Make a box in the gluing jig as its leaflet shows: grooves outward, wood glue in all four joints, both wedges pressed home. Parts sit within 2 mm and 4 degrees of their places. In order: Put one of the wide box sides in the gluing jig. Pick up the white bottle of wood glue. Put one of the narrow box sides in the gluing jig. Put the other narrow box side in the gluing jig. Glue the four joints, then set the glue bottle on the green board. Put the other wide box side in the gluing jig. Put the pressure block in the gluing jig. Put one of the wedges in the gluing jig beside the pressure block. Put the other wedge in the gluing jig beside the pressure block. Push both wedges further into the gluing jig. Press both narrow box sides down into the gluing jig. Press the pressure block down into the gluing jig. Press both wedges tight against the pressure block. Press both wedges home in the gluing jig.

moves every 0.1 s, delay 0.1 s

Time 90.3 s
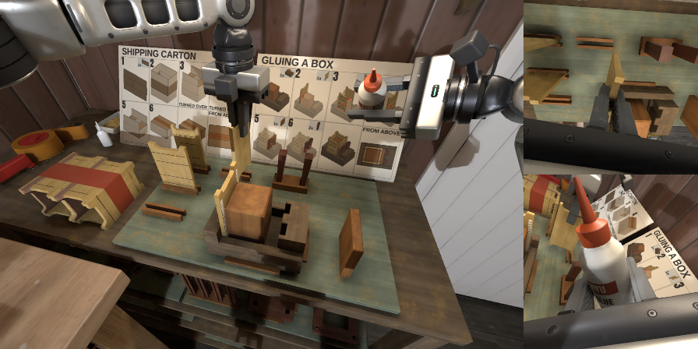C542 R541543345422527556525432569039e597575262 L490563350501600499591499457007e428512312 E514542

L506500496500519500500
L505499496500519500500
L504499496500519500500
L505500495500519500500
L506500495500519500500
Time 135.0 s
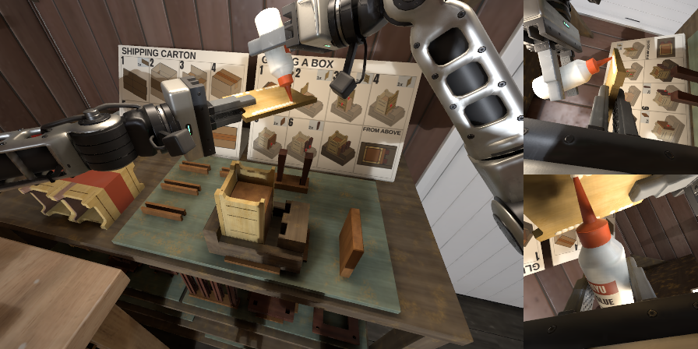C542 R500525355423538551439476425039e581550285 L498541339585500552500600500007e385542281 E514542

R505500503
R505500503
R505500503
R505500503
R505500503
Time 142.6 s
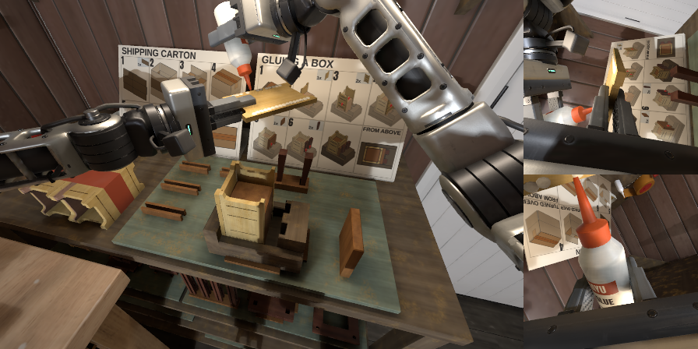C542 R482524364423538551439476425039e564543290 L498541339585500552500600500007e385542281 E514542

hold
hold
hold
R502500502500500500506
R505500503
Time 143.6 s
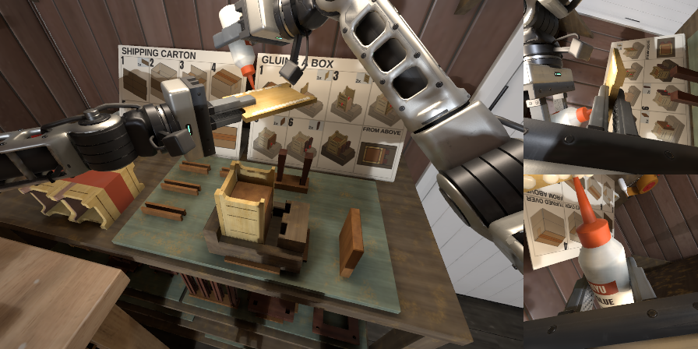C542 R484525367423538551438476425039e564543291 L498541339585500552500600500007e385542281 E514542

R505499503
R506500503
R506500504
R506500503
R505500503
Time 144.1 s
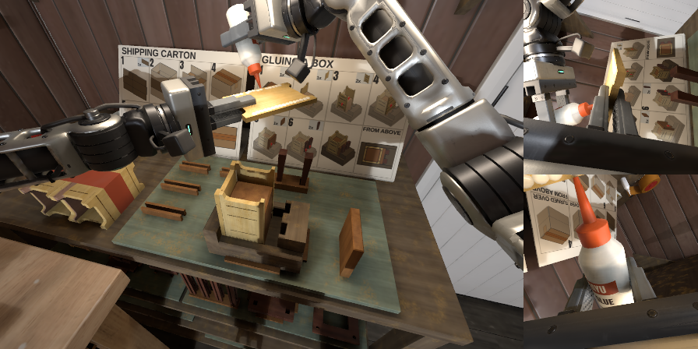C542 R487525369423538551438476425039e564542290 L498541339585500552500600500007e385542281 E514542

R505500503
R505499503
R505500503
R505500503
R506500503
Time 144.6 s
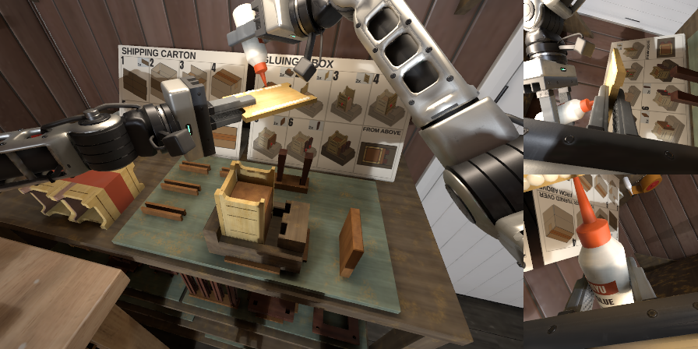C542 R490525371423538551438476425039e565542290 L498541339585500552500600500007e385542281 E514542

R506499503
R505499503
R505499503
R505499503
R505500503
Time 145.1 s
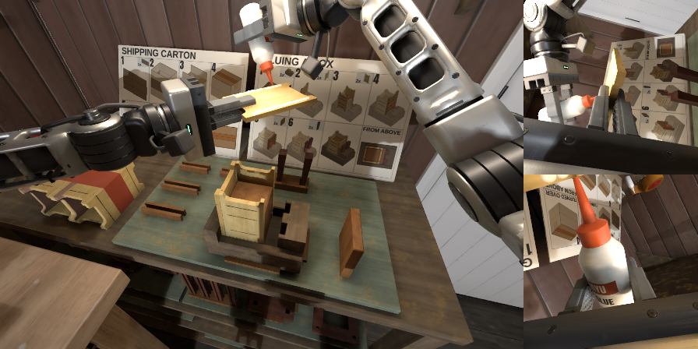C542 R493525373423538551438476425039e566541290 L498541339585500552500600500007e385542281 E514542

R505500503
R506500503
R506500503
R505500503
R505499503
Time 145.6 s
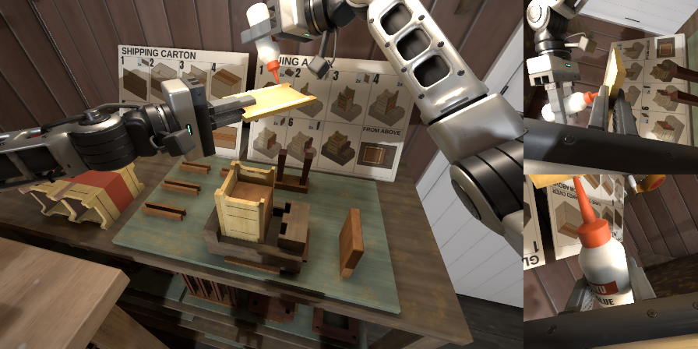C542 R496525375423538551438476425039e566541290 L498541339585500552500600500007e385542281 E514542

R505499503
R505500503
R505500503
R503500502
hold
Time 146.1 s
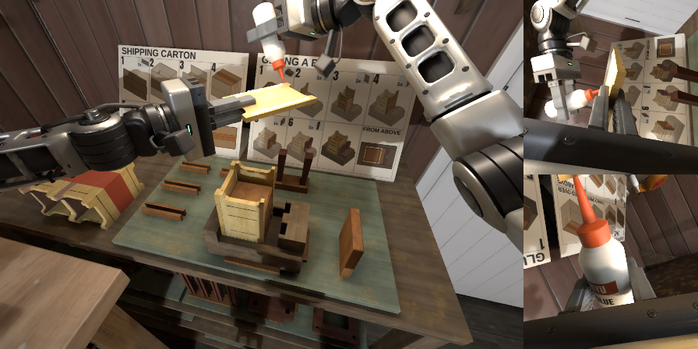C542 R498525376423538551438476425039e566540291 L498541339585500552500600500007e385542281 E514542

hold
hold
hold
R500500500500500500508
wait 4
R504494500497501503500
R508488500494503505500
R511489499491505507500e509495499
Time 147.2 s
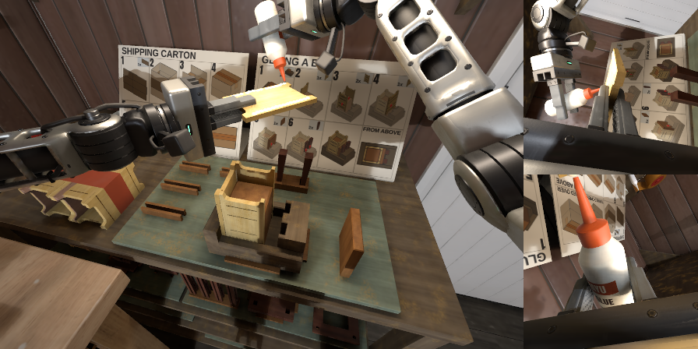C542 R500523377422537551438472427039e566539291 L498541339585500552500600500007e385542281 E514542

R512493498488507510500
R512497497487507511500
R511499495487506511500
R510503493487506511500
R509503492486507511500
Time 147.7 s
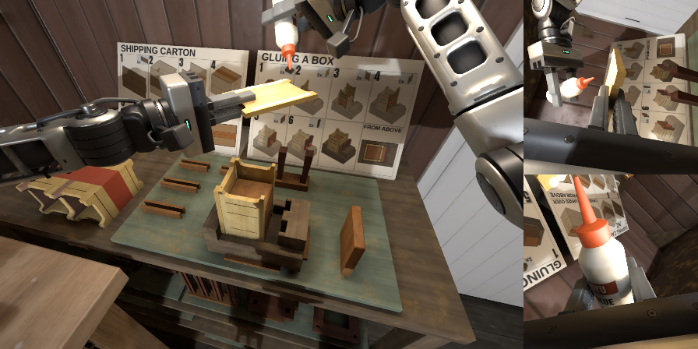C542 R506519375422535552438445444039e571538290 L498540339585500552500600500007e385541281 E514542

R509503492486507510500
R508503491487506510500
R508504490487506511500
R508505489486507511500
R508506489486507510500
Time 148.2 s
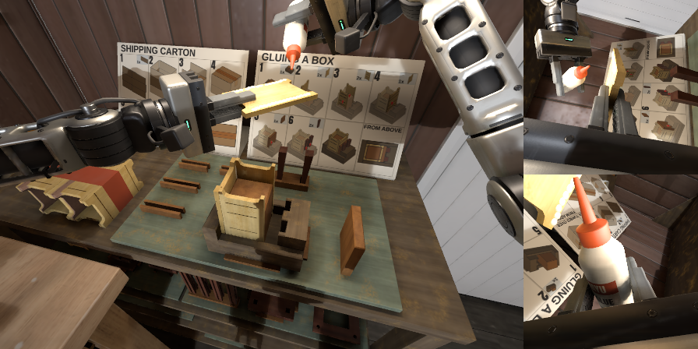C542 R511522370422532554446422469039e577545287 L498540339585500552500600500007e385541281 E514542

R508506489486506510500
R508506489486506511500
R508506490487506511500
R508506490487506510500
R509507490486506510500
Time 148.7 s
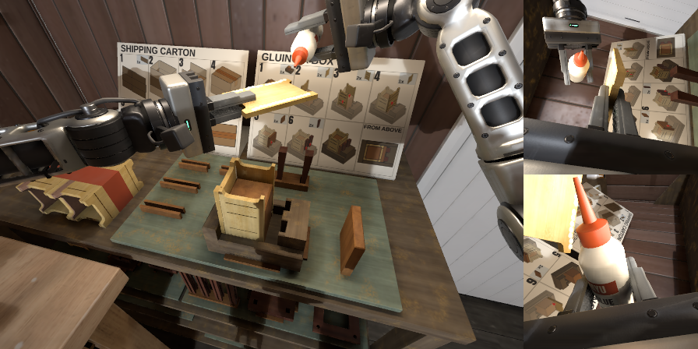C542 R515525364422531555461408497039e583552284 L498540339585500552500600500007e384541281 E514542

R511508491486506511500
R512508492487506511500
R512508493487506510500
R512509493486506510500
R512510492486506511500
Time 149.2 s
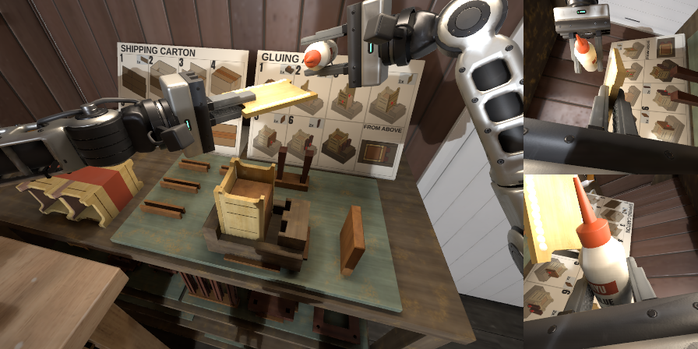C542 R521529360423530556481405525039e587559279 L498540339585500552500600500007e385541281 E514542

R513511492487506511500
R514511493487506511500
R513512493486506511500
R513513494486506511500
R513514494487506511500
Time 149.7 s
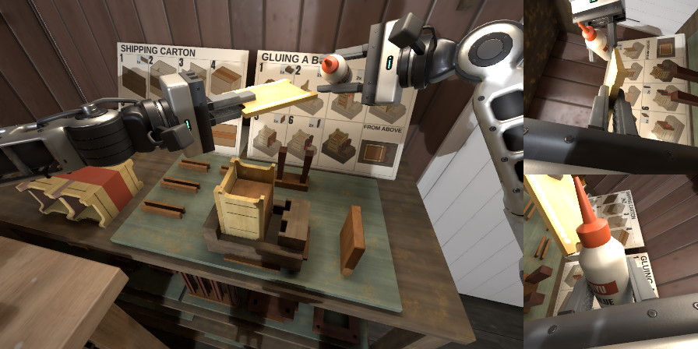C542 R528535356423529557503412548039e591566274 L498540339585500552500600500007e385541281 E514542

R513514494487505511500e505510485
R513514495487505512500
R512515495487505512500
R511517495487505511500
R510516496487505511500
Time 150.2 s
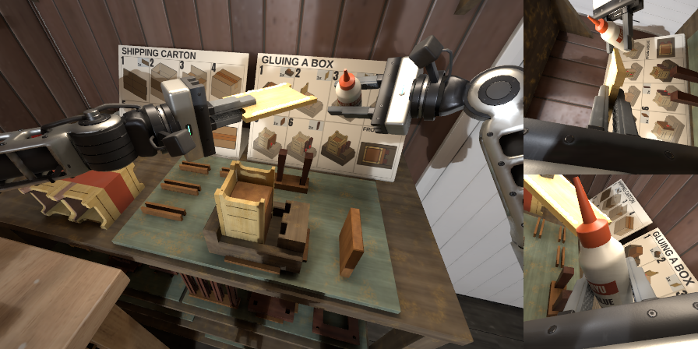C542 R536546353423527558528433568039e594574266 L498541339585500552500600500007e385542281 E514542

R509516496487505512500
R509516496487505512500
R509516496487505512500
R509518496487505512500
R509522496487505512500
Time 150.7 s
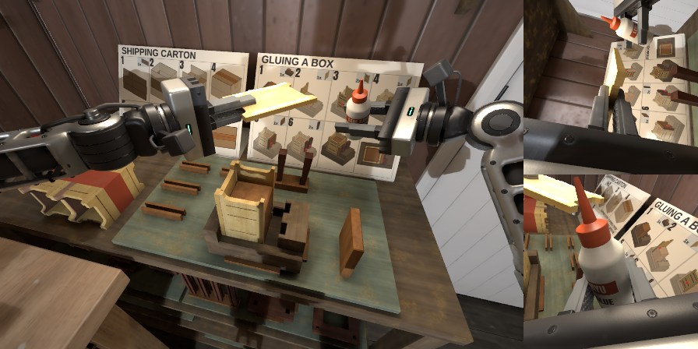C542 R541555350423524559548460578039e594580259 L498541339585500552500600500007e385542281 E514542

R510526496487505512500
R510531496487505512500
R509537496488504511500
R508542496489504510500
R506545498492503507500
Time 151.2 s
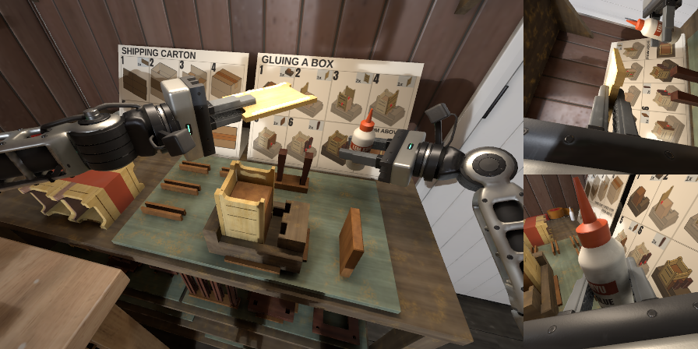C542 R546572348423521560560491580039e593588250 L498541339585500552500600500007e385542281 E514542

R503544499495502504500
R501536500
R500525499
R500513499
R500504500499500500500
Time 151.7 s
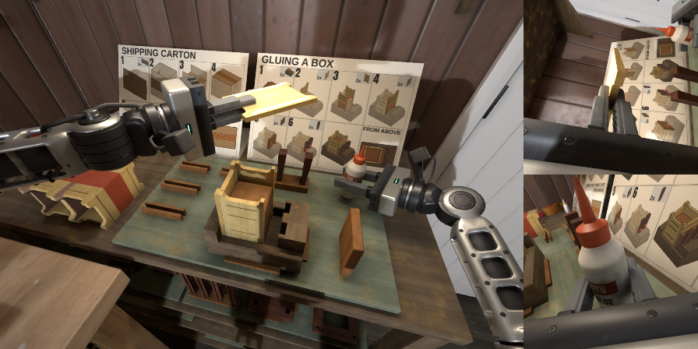C542 R547591348424521561562500578039e588594244 L498541339585500552500600500007e385542281 E514542

hold
hold
R500503500501500500500
R500506500
R500508500
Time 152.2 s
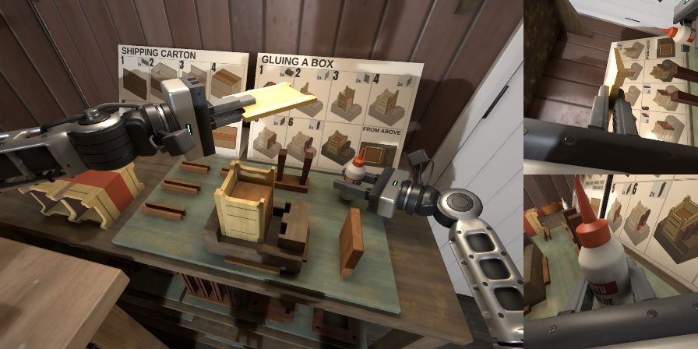C542 R547592348424521561562500578039e588594243 L498541339585500552500600500007e385542281 E514542

R500507500500500501500
hold
R500501500
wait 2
R499502500500500500536
hold
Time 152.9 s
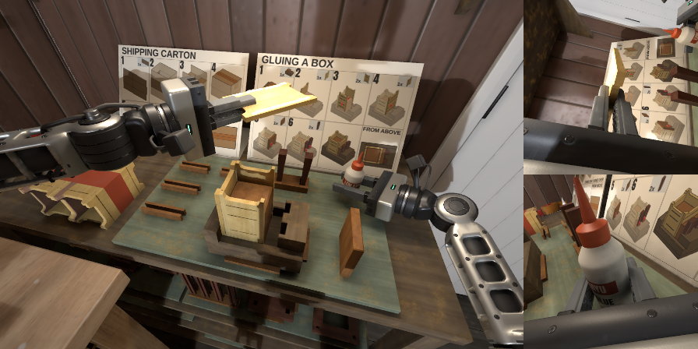C542 R547594348424520561562500578039e587595243 L498541339585500552500600500007e385542281 E514542

R500500500
hold
hold
hold
R506498495
R513496489
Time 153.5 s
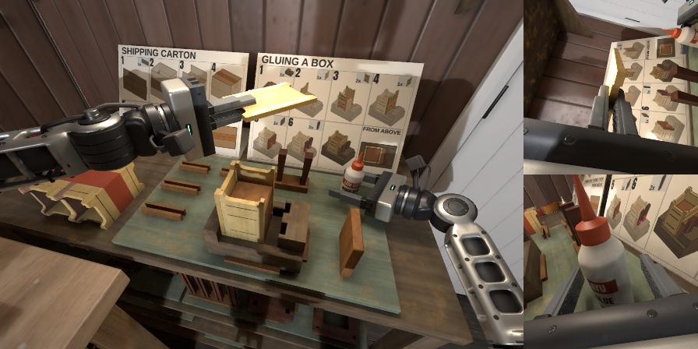C542 R547594348423520561562500578075e587595243 L498541339585500552500600500007e385542281 E514542

R519494484
R523491481500499500500
R526489479
R526487478
R525485479
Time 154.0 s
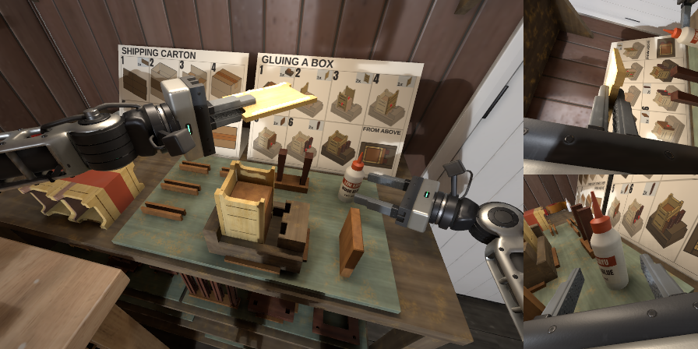C542 R559590338423520561562500578075e593594235 L498541339585500552500600500007e385542281 E514542

R525483480
R524481481
R523480482
R522478482
R520478483
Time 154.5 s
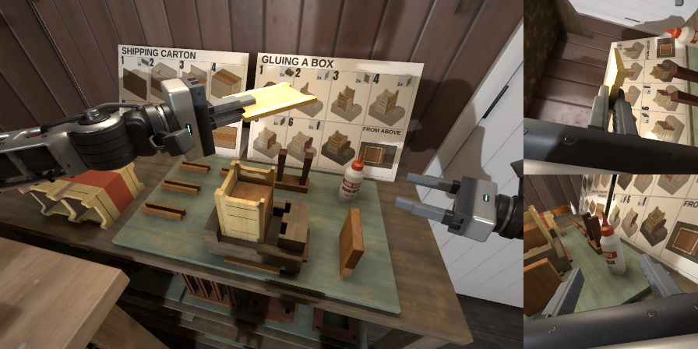C542 R573580327423520561562500578075e602590227 L498541339585500552500600500007e385542281 E514542

R516481487
R511486490
R506492495
hold
hold
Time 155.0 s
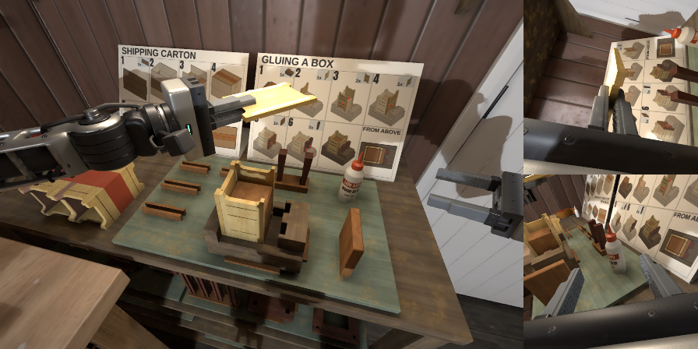C542 R579572322423520561562500578075e607586223 L498541339585500552500600500007e385542281 E514542

hold
L505499499498498503500
L510498499496497506500
L515497498493495510500
L518498496491494513500
L519499494490493515500
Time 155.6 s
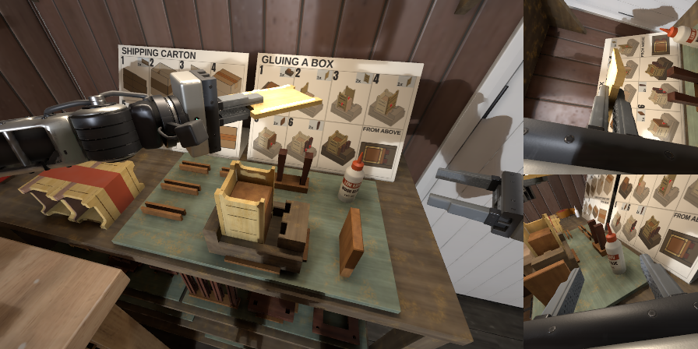C542 R579572322423520561562500579075e607587223 L501540338582510556492599493007e387537286 E514542

L518499494489493514500
L517498494489492513500
L517497495489491513500
L516498495489491512500
L515499494489491511500
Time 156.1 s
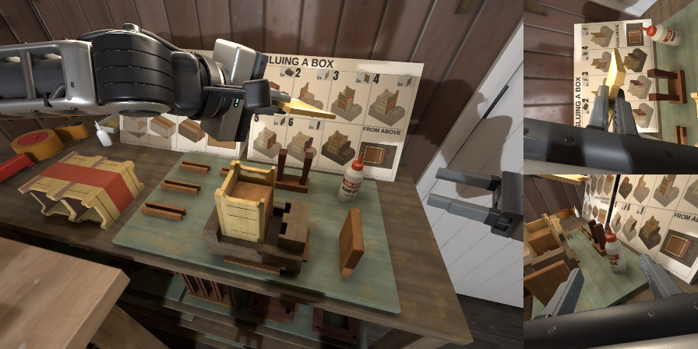C542 R579572322423520561562500579075e607587223 L511540335567542561469591471007e403524302 E514542

L513500494489490511500
L511500494489489510500
L510500493488488509500
L508501492488488508500
L507502492489488508500
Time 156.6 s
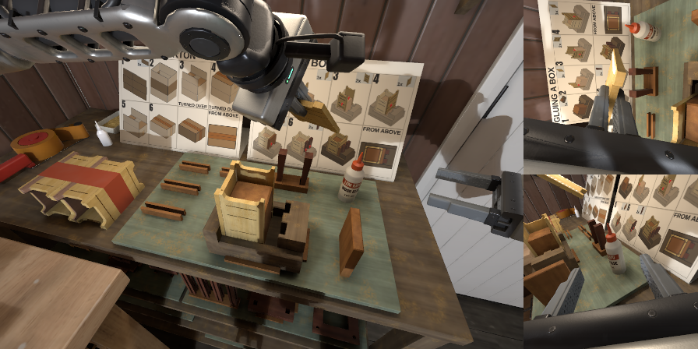C542 R579572322423520561562500579075e607587223 L518540332546565561461576448007e423511310 E514542

L506502493489488507500
L506503492488487506500
L505503492488487505500
L505502492489486504500
L505502491489486504500
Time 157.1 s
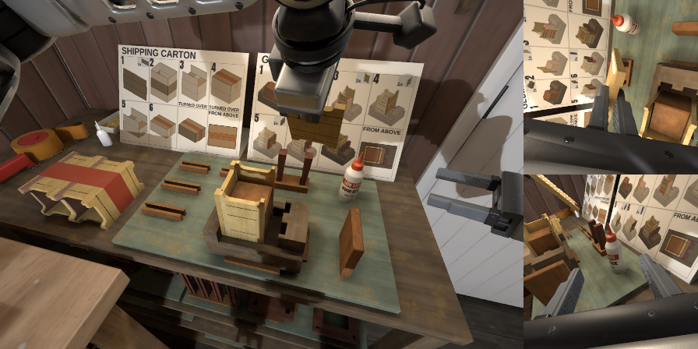C542 R579572322423520561562500579075e607587223 L521541328520584551468555422007e440505312 E514542

L505503491489486503500
L504503491489486502500
L504503491489485502500
L505503491489485501500
L505503492490485500500
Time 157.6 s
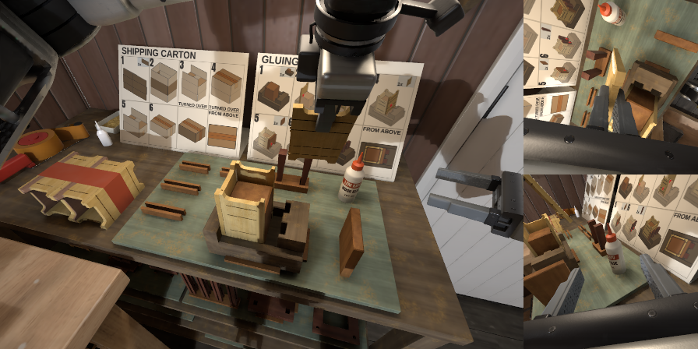C542 R579572322423520561562500579075e607587223 L524542323505593536487537408007e451504312 E514542

L503503492491484500500e510495497
L503503492491484500500
L503503493492483499500
L503504494493483498500
L502503495494483498500
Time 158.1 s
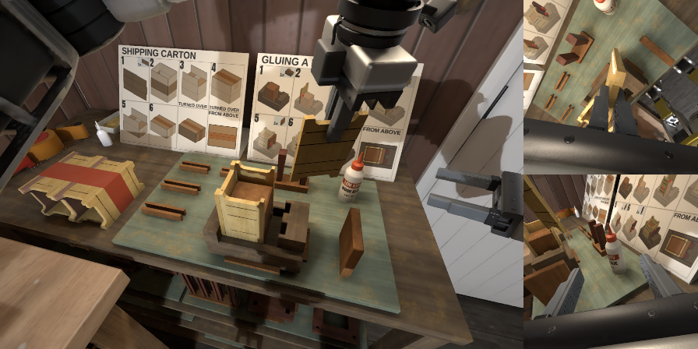C542 R579572322423520561562500579075e607587223 L526544318496598517520518404007e457503312 E514542

L501503495495483498500e502499500
L501503496495482498500
L499503496496482498500
L498503496497482498500
L497503497498482498500
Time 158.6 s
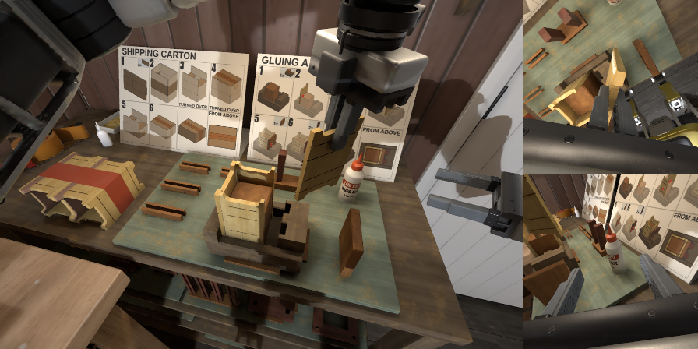C542 R579572322423520561562500579075e607587223 L527546316496600507548508413007e458504312 E514542

L497504497497482498500
L496504497498482498500
L494504497498481499500
L493505496498481499500e490498500
L492506497499482498500
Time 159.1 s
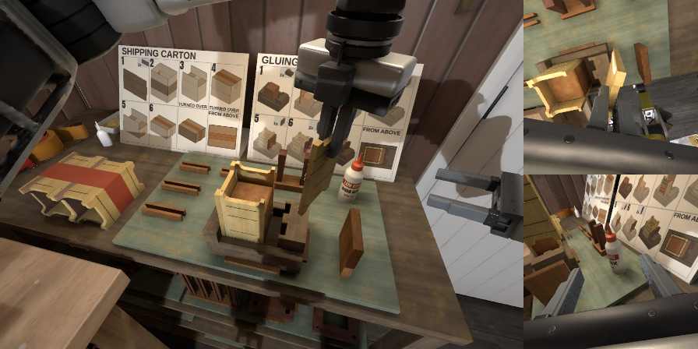C542 R579572322423520561562500579075e607587223 L524549314498600501578502437007e454505313 E514542

L489506497500482498500
L486508498499482499500
L478511500499483500500
L472513503500486500500
L472511505500490500500
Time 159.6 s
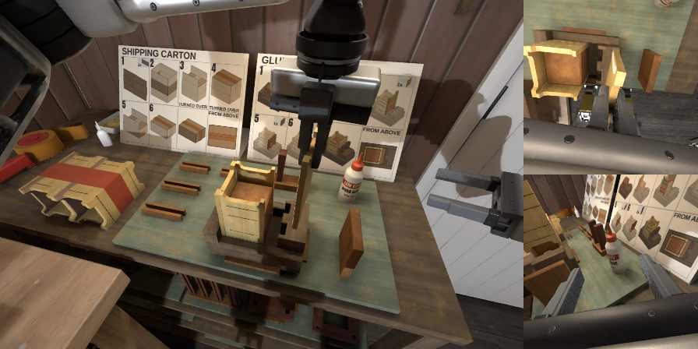C542 R579572322423520561562500579075e607587223 L517553313500600499594499467007e445506313 E514542

L478508505500494500500
L488505503
hold
hold
hold
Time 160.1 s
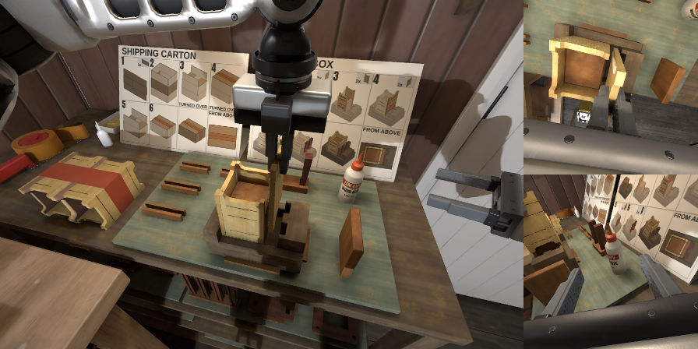C542 R579572322423520561562500579075e607587223 L507557315501600500597499477007e435508313 E514542

L499506500
L497512500
L498512500e498502500
L499508500
L500506500
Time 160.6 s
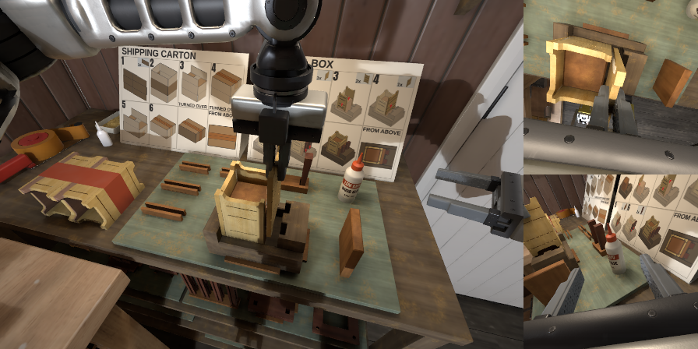C542 R579572322423520561562500579075e607587223 L507560315501600500597499477007e435510313 E514542

L500507500
L500509500
L500510500
L500511500
L500511500
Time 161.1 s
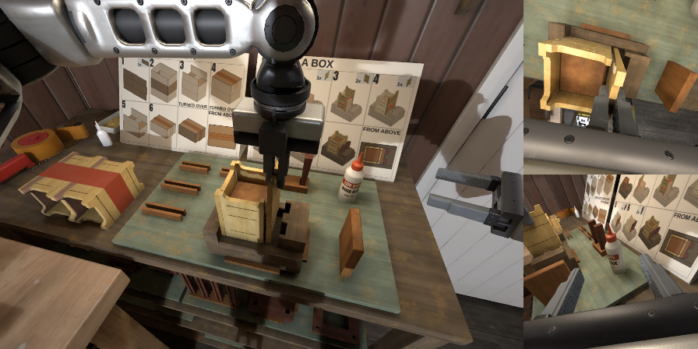C542 R579572322423520561562500579075e607587223 L507565315501600500597499477007e434511314 E514542

L500510500
L500509500
L500509500
L500509500
L499507500
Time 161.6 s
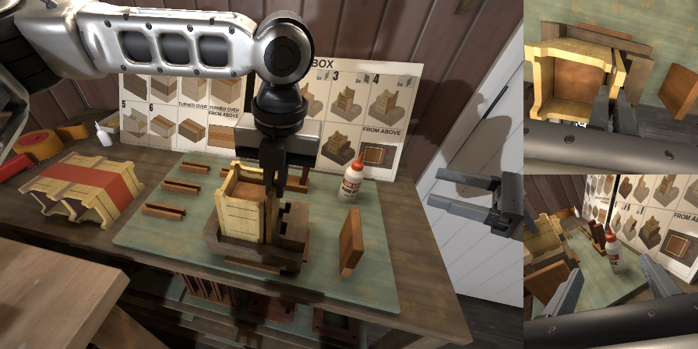C542 R579572322423520561562500579075e607587223 L507571315501600500597499477007e434514314 E514542

L499505500
L500503500
hold
hold
hold
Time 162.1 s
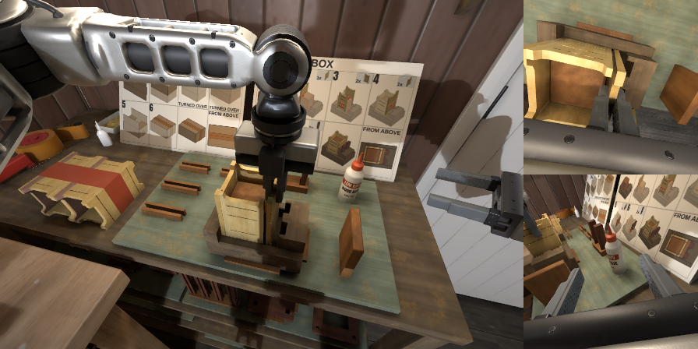C542 R579572322423520561562500579075e607587223 L507573315501600500597499477007e434516315 E514542

L499500500
L499500501
L498500501
L497500501
hold
L498500500
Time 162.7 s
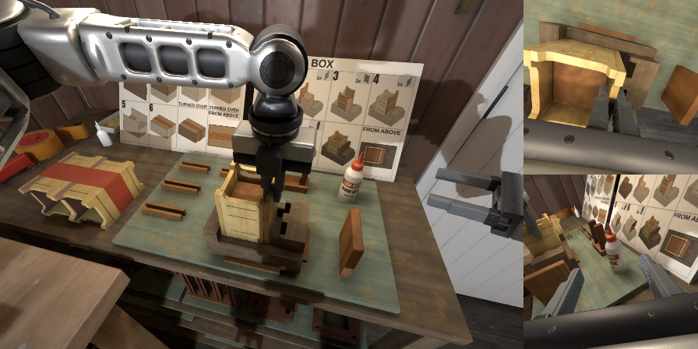C542 R579572322423520561562500579075e607587223 L506573315501600500597499477007e433516315 E514542

hold
hold
L499501500500500501500
hold
L499501500500500501524
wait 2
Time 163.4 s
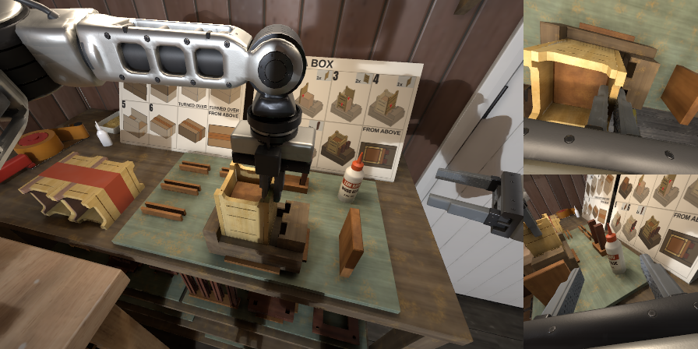C542 R579572322423520561562500579075e607587223 L505573315501600500597499477025e433516315 E514542

hold
hold
hold
L500490500
L501480500
L503473499500502500500
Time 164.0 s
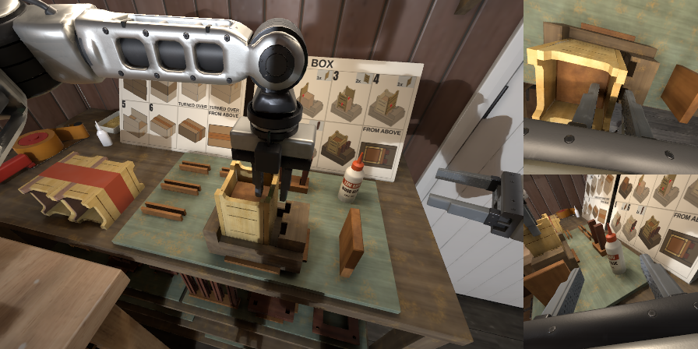C542 R579572322423520561562500579075e607587223 L505571315500600500597500477031e433515314 E514542

L506471498500506500500
L512480497500512500500e512489499
L516492495500515500500
L511499496500511500500
hold
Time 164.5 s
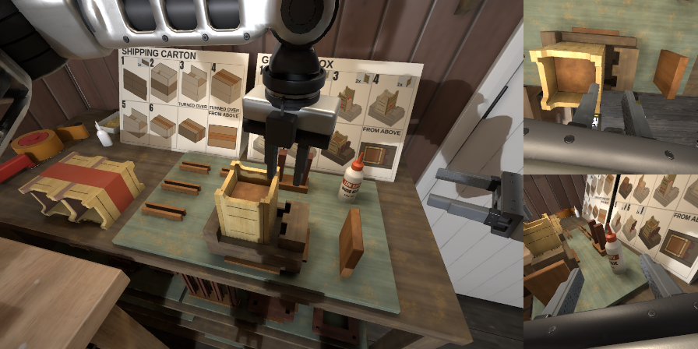C542 R579572322423520561562500579075e607587223 L511561313500600500592500460031e438510314 E514542

hold
hold
hold
L508499498500508500540
L516499496500516500540
L519499495500519500540
